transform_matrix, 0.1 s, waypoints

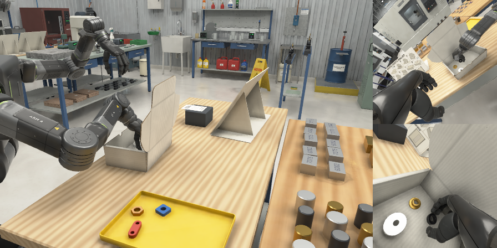R 528 -114 22, 0 0 -100, 95 -30 0, 37, tips 15 22 125, 24 72 125, 6 75 125, -10 41 63, -22 40 57. L 451 186 282, 0 0 -100, -75 66 0, 50, tips 14 -14 124, 21 -79 125, 4 -79 125, -12 -80 121, -27 -82 109. Base. Camera 347 -1157 538, 29 89 -36, 95 -31 1
right matrix: 0.300 0.954 -0.003 0.528 0.954 -0.300 0.000 -0.114 -0.001 -0.003 -1.000 0.022; gripper: 0.037; thumb: 0.015 0.022 0.125; index: 0.024 0.072 0.125; middle: 0.006 0.075 0.125; ring: -0.010 0.041 0.063; little: -0.022 0.040 0.057
left matrix: -0.663 -0.749 0.002 0.451 -0.749 0.663 -0.001 0.186 -0.001 -0.002 -1.000 0.282; gripper: 0.050; thumb: 0.014 -0.014 0.124; index: 0.021 -0.079 0.125; middle: 0.004 -0.079 0.125; ring: -0.012 -0.080 0.121; little: -0.027 -0.082 0.109
base: 0.000 0.000 0.000

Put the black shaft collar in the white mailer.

right matrix: 0.300 0.954 -0.003 0.513 0.954 -0.300 0.000 -0.118 -0.001 -0.003 -1.000 0.104; gripper: 0.035; index: 0.024 0.073 0.126; middle: 0.006 0.072 0.125; ring: -0.010 0.041 0.066; little: -0.022 0.040 0.058
left matrix: -0.663 -0.749 0.002 0.451 -0.749 0.663 0.001 0.185 -0.002 -0.001 -1.000 0.282; thumb: 0.015 -0.014 0.124
